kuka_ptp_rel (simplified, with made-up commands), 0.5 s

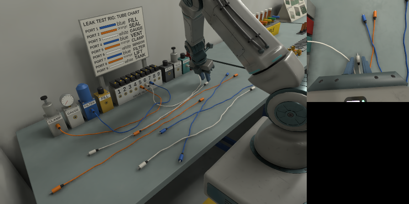R joints -8 42 -39 108 5 26 62, 522 -272 891, 3 -42 -91, -100 -6 0, 23. Torso joints 510. Base. Camera -41 506 1353, 68 -51 -52, -65 -75 -12

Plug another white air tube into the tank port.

PTP_REL {A1 0.94, A2 2.35, A3 1.61, A4 0.50, A5 0.24, A6 -3.10, A7 -0.86}
